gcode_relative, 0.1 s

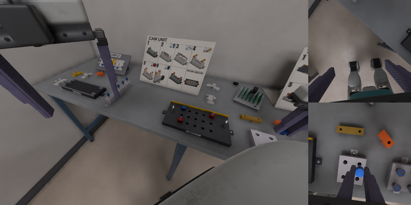R 123 -543 80, 0 0 -100, -74 -67 0, 21. L 371 30 248, 0 0 -100, 0 -100 0, 128. Base. Head -26 43. Camera 145 -36 404, 66 -32 -68, -44 -90 0

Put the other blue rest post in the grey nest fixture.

T1 G91 G1 X1.7 Y2.5 Z4.0 A0.0 B0.0 C0.0 S0.0
